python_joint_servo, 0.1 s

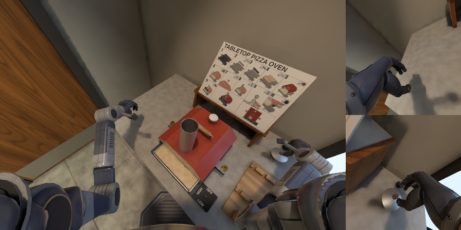R joints 86 12 -32 88 14 -51 -11, 363 -589 107, 12 -13 -98, 69 -70 17, 32, tips 15 23 124, 24 70 125, 6 71 125, -10 40 66, -21 40 59. L joints 18 16 -9 87 19 -56 -22, 578 232 143, 21 -4 -98, -96 17 -21, 39, tips 15 -20 124, 24 -74 125, 6 -74 125, -10 -41 66, -21 -39 59. Torso joints 649. Base. Head 0 53. Camera 106 -1 762, 60 0 -80, 0 -100 0
right.servo_j([1.499, 0.206, -0.550, 1.527, 0.246, -0.890, -0.192])
right.gripper.move(0.032)
right.move_thumb(0.015, 0.023, 0.124)
right.move_index(0.024, 0.070, 0.125)
right.move_middle(0.006, 0.071, 0.125)
right.move_ring(-0.010, 0.040, 0.066)
right.move_little(-0.021, 0.040, 0.059)
left.servo_j([0.308, 0.286, -0.158, 1.513, 0.337, -0.984, -0.378])
left.gripper.move(0.039)
left.move_thumb(0.015, -0.020, 0.124)
left.move_index(0.024, -0.074, 0.125)
left.move_middle(0.006, -0.074, 0.125)
left.move_ring(-0.010, -0.041, 0.066)
left.move_little(-0.021, -0.039, 0.059)
torso.move(0.649)
base.move(0.000, 0.000, 0.000)
head.move(0.001, 0.932)

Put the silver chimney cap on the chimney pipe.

right.servo_j([1.488, 0.196, -0.546, 1.449, 0.249, -0.804, -0.208])
right.move_thumb(0.015, 0.023, 0.125)
right.move_ring(-0.011, 0.040, 0.066)
right.move_little(-0.021, 0.040, 0.060)
left.move_thumb(0.016, -0.020, 0.124)
left.move_middle(0.006, -0.073, 0.125)
head.move(0.003, 0.931)
